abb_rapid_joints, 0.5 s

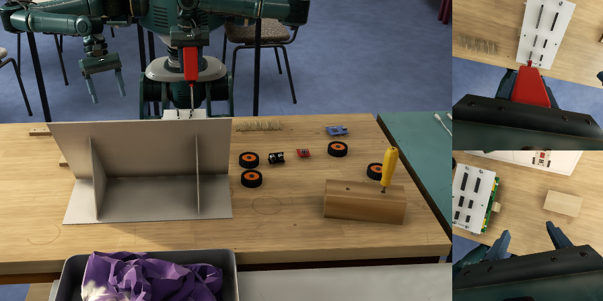R joints 81 70 -79 135 -105 73 -144, 396 -209 148, 37 21 -91, 49 -87 -1, 74. L joints 99 23 -82 115 -77 97 95, 342 35 214, 0 0 -100, 3 -100 0, 42. Torso joints 407. Base. Camera 1806 93 844, -84 3 -54, 3 100 0
T_ROB_R: MoveAbsJ [80.9,70.3,-78.9,134.7,-104.7,73.2,-143.7], vmax, fine, tool0;
T_ROB_R: g_MoveTo 74.4;
T_ROB_L: MoveAbsJ [99.4,23.4,-82.2,115.1,-77.4,96.5,94.7], vmax, fine, tool0;
T_ROB_L: g_MoveTo 41.9;
Set_torso [407.0];
Set_base [0.0,0.0,0.0];

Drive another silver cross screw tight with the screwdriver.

T_ROB_R: MoveAbsJ [80.9,70.2,-78.9,134.6,-104.6,73.3,-143.7], vmax, fine, tool0;
T_ROB_L: MoveAbsJ [99.1,23.4,-82.4,115.1,-77.5,96.3,94.3], vmax, fine, tool0;
T_ROB_L: g_MoveTo 31.8;
Set_base [-0.1,0.2,0.0];
